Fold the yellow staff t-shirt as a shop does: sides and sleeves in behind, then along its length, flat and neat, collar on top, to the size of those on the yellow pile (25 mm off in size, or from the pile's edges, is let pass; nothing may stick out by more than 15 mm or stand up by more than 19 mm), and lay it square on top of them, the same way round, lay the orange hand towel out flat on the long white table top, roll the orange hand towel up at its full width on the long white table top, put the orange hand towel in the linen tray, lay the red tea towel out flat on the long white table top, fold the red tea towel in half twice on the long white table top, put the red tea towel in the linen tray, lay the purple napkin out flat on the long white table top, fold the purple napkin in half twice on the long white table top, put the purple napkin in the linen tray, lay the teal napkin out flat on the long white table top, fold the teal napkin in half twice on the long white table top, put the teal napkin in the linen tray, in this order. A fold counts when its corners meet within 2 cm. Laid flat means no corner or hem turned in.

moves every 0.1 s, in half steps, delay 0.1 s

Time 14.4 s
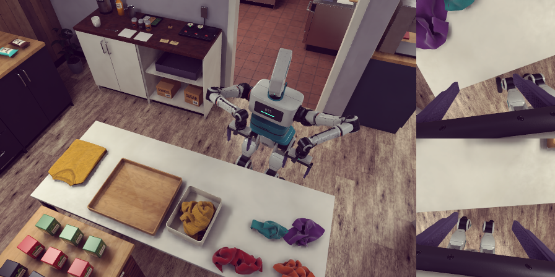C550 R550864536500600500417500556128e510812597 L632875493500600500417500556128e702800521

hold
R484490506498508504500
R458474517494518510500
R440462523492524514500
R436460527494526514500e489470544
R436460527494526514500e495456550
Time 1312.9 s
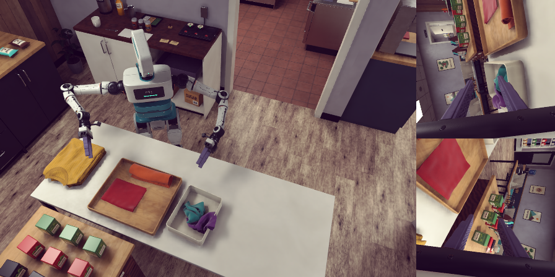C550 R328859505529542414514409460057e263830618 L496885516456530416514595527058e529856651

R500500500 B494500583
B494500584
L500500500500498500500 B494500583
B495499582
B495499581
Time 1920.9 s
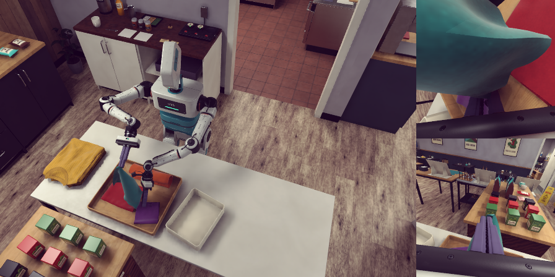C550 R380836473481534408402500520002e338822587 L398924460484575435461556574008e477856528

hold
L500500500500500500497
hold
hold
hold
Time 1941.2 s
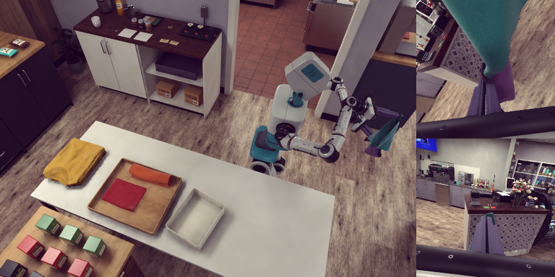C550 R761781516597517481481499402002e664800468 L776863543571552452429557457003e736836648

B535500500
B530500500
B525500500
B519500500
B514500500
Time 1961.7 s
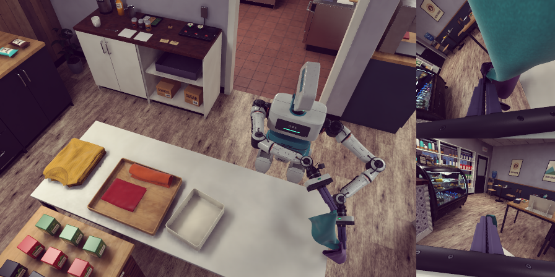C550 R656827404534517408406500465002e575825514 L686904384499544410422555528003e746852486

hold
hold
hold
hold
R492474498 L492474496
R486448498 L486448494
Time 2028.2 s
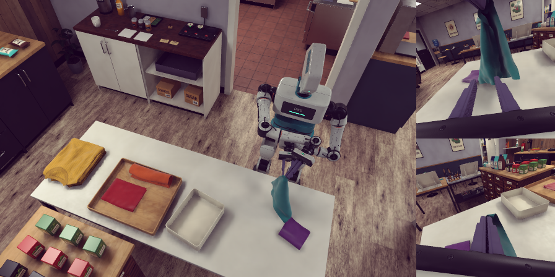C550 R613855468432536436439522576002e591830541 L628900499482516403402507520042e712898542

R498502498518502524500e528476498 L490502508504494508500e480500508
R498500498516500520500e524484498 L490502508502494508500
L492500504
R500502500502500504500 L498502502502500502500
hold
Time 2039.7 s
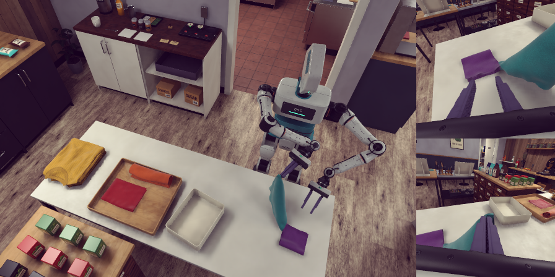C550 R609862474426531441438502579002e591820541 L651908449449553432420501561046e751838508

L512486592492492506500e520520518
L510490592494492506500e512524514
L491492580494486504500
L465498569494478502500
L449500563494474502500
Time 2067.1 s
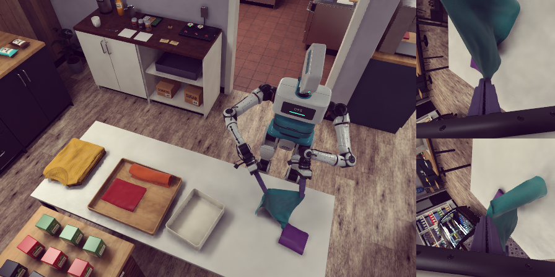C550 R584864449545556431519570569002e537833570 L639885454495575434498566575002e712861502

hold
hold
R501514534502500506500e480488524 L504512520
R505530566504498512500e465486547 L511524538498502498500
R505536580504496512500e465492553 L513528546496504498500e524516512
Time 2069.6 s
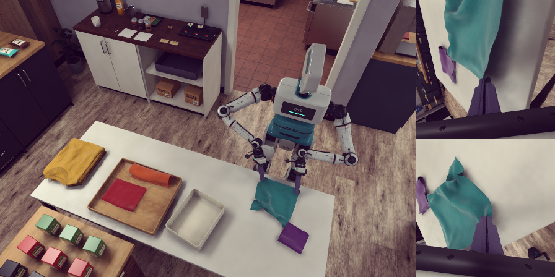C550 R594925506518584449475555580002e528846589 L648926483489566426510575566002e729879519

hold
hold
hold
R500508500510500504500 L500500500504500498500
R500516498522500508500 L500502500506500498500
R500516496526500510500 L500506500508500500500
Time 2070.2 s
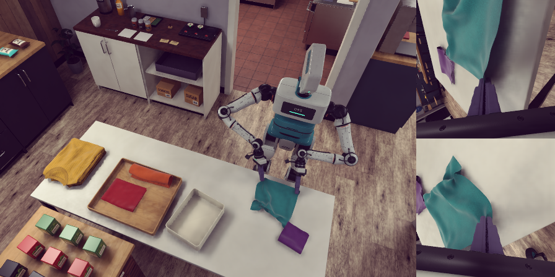C550 R594926506516587453473550583002e530845584 L647927483489568427510573567002e728879519

R502516498526500510500 L500506498508500500500
R502514498522500508500 L500504500506500498500
R502514496516500506500 L500504500
R502514496512500504500 L502504500
R502514496512498504500e518494476 L502504502
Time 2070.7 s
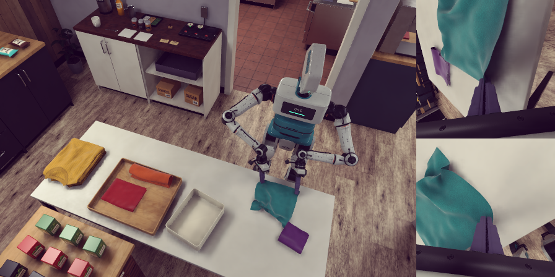C550 R594930505510595472471530591002e536843574 L647928483490571431511570571002e728879518

R500514498
R500512500504500502514
R498512504502502500506
R498512506500500500512
R496510508500500500500
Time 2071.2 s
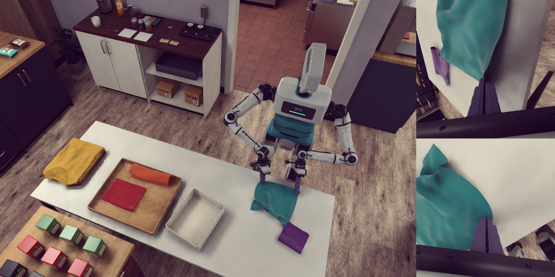C550 R595931504509597476470526592002e537842572 L648929483490571431511570571002e728878519

R496510510502500500518
hold
R496516510502500500508
R496514512
R496516514502502500503
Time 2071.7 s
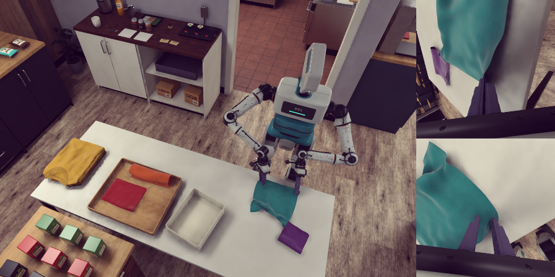C550 R594930505509596475469527591027e536842573 L648929483490571431511570571002e728878519

R496506510
R496496508
R498486502
R500478500
hold
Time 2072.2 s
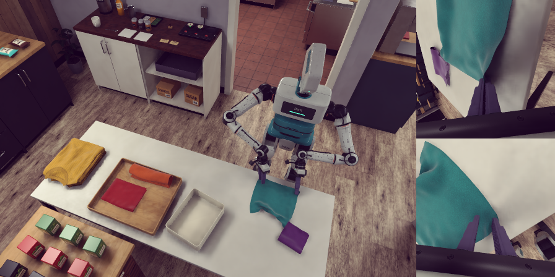C550 R594928506509597476470526592030e535840573 L648929483490571431511570571002e728878518

R500496500500500500504
hold
hold
hold
R500500500500500500497
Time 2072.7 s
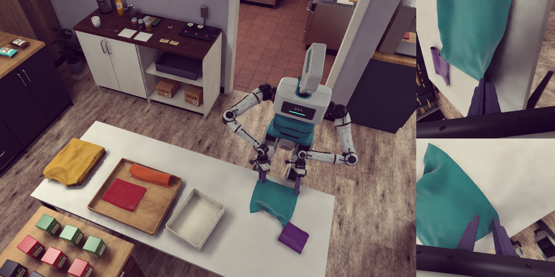C550 R594927507509597476470526592034e535840573 L648929483490571431511570571002e728878518

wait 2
R500492498 L500500498500500500514
R498482498 L498498496500500500509
R498480500 L498496494
R498482502 L498494496500500500509
R498482500 L500496496
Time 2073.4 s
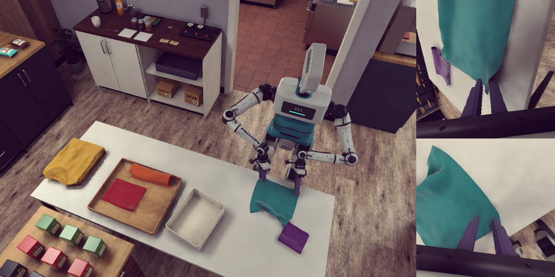C550 R593923506509597476470526592031e535838574 L647928482490572431511570571011e728878518

R496480496500498500500 L502496498500500500506
R492476484498486508505e504478490 L514496504
R486474472496474516500e510472480 L526498512
R485472466494470520500e514474476 L532500515
R483474464494470520506e514478480 L532498513500500502504e534490503
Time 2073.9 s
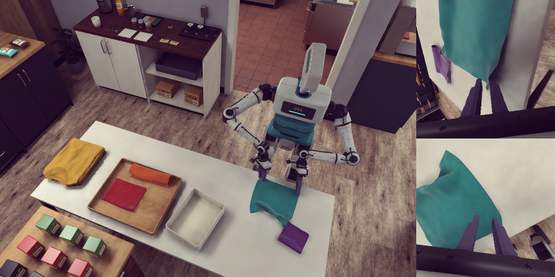C550 R591917502505597475456525586032e536833571 L651927484490572431511570571017e733877519

R483478462494472518500e514482482 L522482498504492510500
R483488460494476516500e516484480 L510468482508482520500
R483494458496476516500e516490482 L504462476510480524500
R483494458496476516500e516492482 L506462476510480524505
R483490458494476516505 L506462476510478526500
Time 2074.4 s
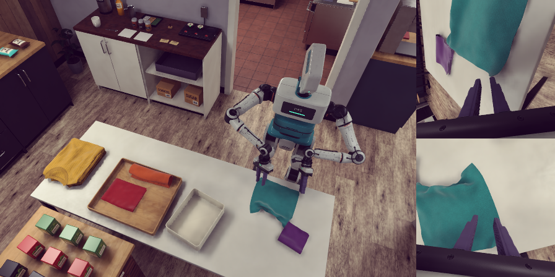C550 R586912491496596471432519571037e540829565 L655920481487574434492566575026e739873518

R483492460494478514500 L504466476510478524500
R487492464496482512497 L491476466510480524500
R490500472498488508500 L479492460510480524503
R492500474498490506500 L475498456510478526500
R494500474496490506507 L475496456508478526500
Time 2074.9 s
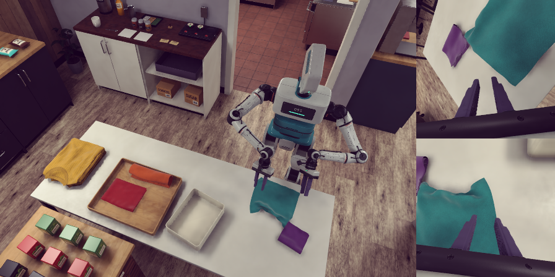C550 R583911482491594467419513558042e544829562 L653914472482577439462552577029e738873517

R494500474496490506500 L477496458508480524500
R494500476498490506500 L475496458510480524504
R494500476498490508500 L475496456510480524500e482500496
R494500476498490508500 L475496458508480524500e482500496
R494500476498490506500 L477496458508480526500
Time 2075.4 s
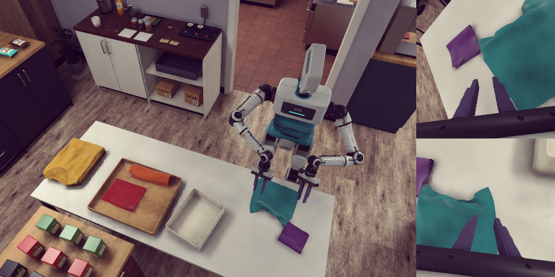C550 R581911475488592464413508549039e547828559 L646913460477578442437533571033e733874516

R494502474498490506500 L477498458508480526504
R492500474498490506500 L479496456508480524500
R492500476498490506500 L477496458510480524500
R492500476496490506500 L477494458510478524500
R494500476496490506500 L479496460508480522500
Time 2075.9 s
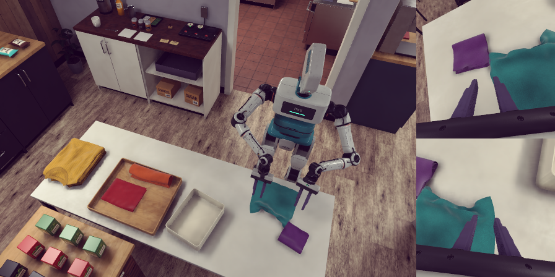C550 R579911468487591461409504540039e550830557 L639912448469577445419510558037e726876515

R496498486498494504500 L488498476504488514500
L496498492500496506505
R500498500 L500498500
hold
hold
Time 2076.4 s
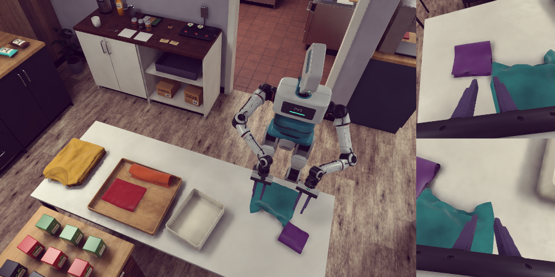C550 R578911466486590459407502537039e551830556 L637911444467576444415501552039e724877515

L500502500500500500496
hold
L500500500
L500500500500500500507
hold
R498504496498498502490 L500502496
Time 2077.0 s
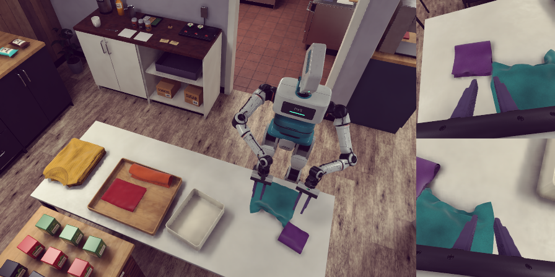C550 R578911466486590459407502537039e551830556 L637911444467576444415501552038e724877516

R494518480492490502500 L494514476500504500500
R489534464484482504481 L487528454498506500500
R485542458480480504500e498526504 L485534444498506502500
R487542458480480504472 L483532444498506502500
R489542458480480506500 L485532442496506502500
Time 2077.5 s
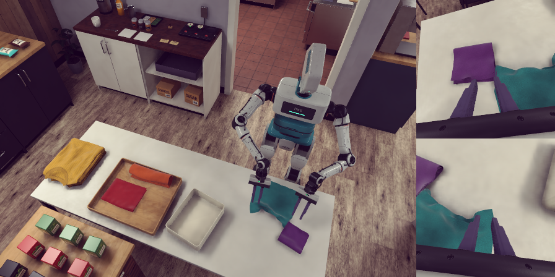C550 R575919458489584448403503525011e551836557 L634917434464576445417501555039e719876513

R489540460480480504500 L485534446496506502500
R494534474488488502500 L491532466
R496528490 L496528488
R502526498 L500526498
R502524498 L500526500
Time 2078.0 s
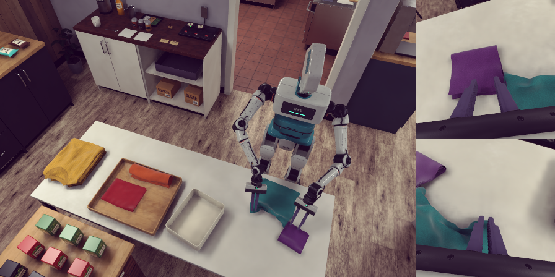C550 R573928451493578438401502514010e553843556 L632926425462574445419501558039e713875512

L500518500
R498508502500500500500
hold
hold
hold
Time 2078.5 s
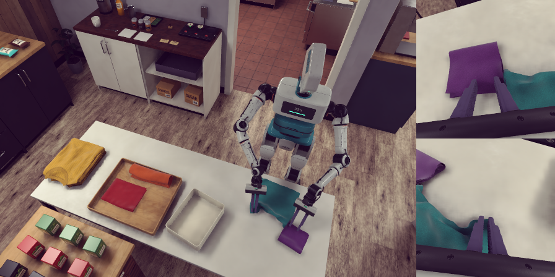C550 R574930451493577437401502513010e554844556 L632928425462574445419501558039e712876513

R490508498502506500500 L500506498500496500500
R482508494502514500500 L498504496500494500500
R478508492502518500500 L498504496502492500500
R480508492502516500500 L498504496502492500500
R478508492502516500500 L498506498500492500500
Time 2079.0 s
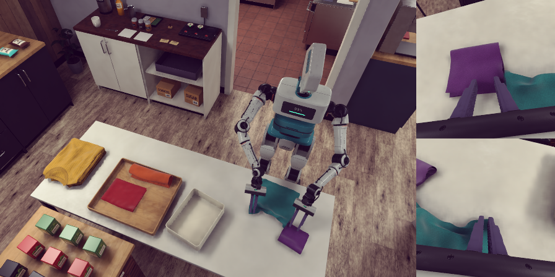C550 R570930449487578438403502523010e556845555 L631928424464574443416501554039e711876513

R478508492502518500500 L498506498500492500500
R480508492502516500500 L498506496502492500497
R478508492502516500500 L498506496502492500509
R476510492502518500500 L496506496502492500490
R478510492502518500500 L496506498502492500509
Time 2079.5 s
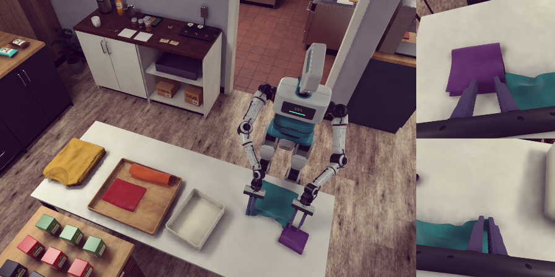C550 R565930447478578442408502538010e562847552 L631928423468574440412501547036e708877513

R478510492502516500500 L498506498500492500500
R478510494502516500500 L498506496500492500500
R478510494502516500500 L498506496502492498500
R478510494500516500500 L498506496502492498500
R486510498500510500500
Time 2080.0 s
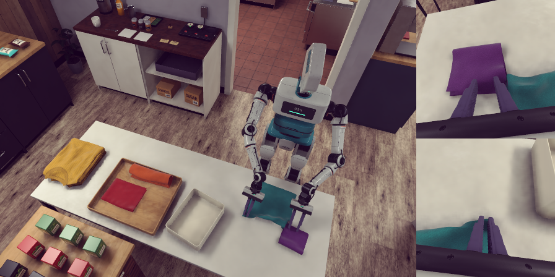C550 R560930444470578445414502551010e568848550 L630928423473574438409501541037e704877513

hold
R496510502502502500500
hold
hold
hold
R494510504 L500506498502498500500
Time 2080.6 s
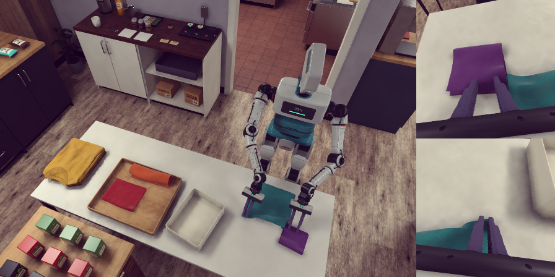C550 R559930444468578446415502552010e569849549 L630928423474574438408501540037e704877513

R492510504 L498506494502496500500
R490510504 L498504492500494500500
R490512504 L498504494500494500500
R488512506 L500504494500494500500
R488512506 L500504492
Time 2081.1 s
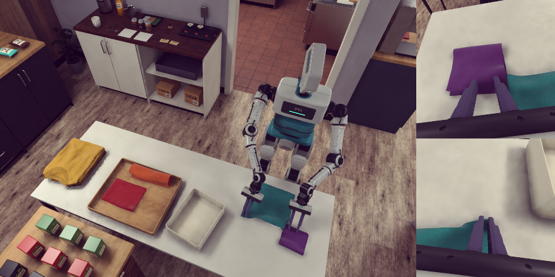C550 R558930444468578446415502552010e568849550 L630928421476574437407501536038e702876513

R488512506 L498504492502496500500
R488512506 L498504494502496500500
L498504496
L500504496500498500500
hold
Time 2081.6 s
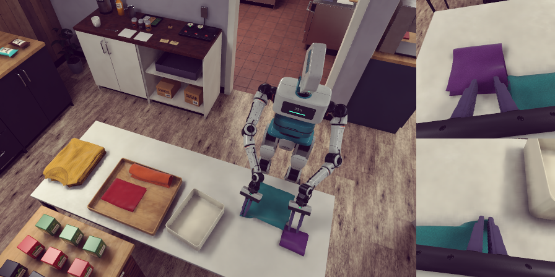C550 R556930445468578446415502552010e567848550 L629928420478574436406501534038e700876513

hold
R500500502e498490498
R504490502502500498510e496484496
R508490498502496498500e494488500
R510494498500494500519
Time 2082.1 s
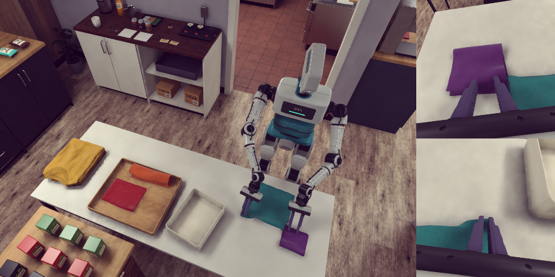C550 R557928445470579446414502551010e566846550 L629928420478574436406501533038e700876513

R510500498500492500500
R508500498500490500512
R510500500500490500500
R510500500500492500500
hold
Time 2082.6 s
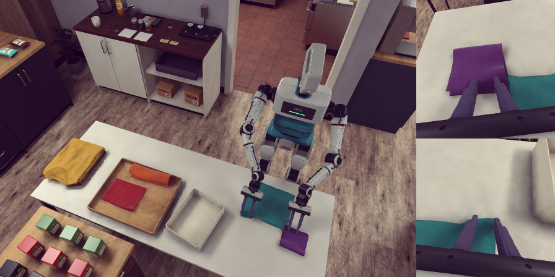C550 R559928445474578444410502544038e563846551 L629928420478574436406501533038e700876513

R502502498500498500500
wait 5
R500502500
hold
hold
hold
R500504498
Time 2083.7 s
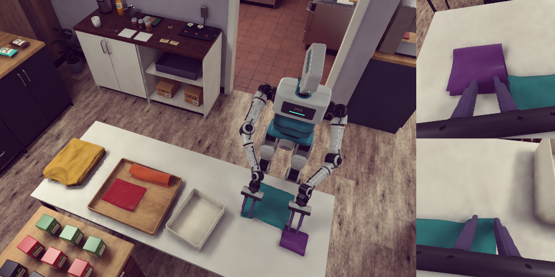C550 R560928445474578443410502543038e564846551 L629928420478574436406501533038e700876513

R500508498502500502500
R502510498
R500508498502500502500
R500506498502500502500
R500504500
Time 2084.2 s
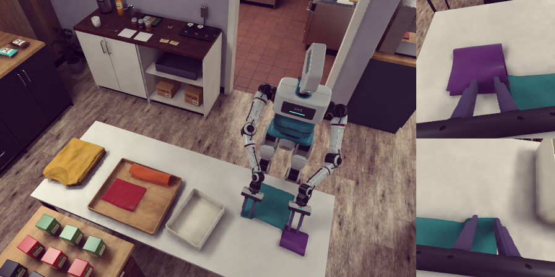C550 R560930444473579444410500543038e566847550 L629928420478574436406501533038e700876513

hold
R500504500500500500493
hold
R500504500500500500493
hold
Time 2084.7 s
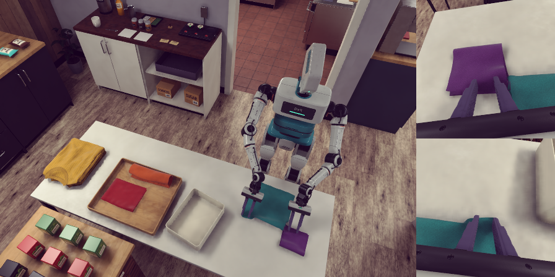C550 R560930444473578444410500543032e566847550 L629928420478574436406501533038e700876513

hold
R500504500502500500493
hold
hold
R500504500500500500504
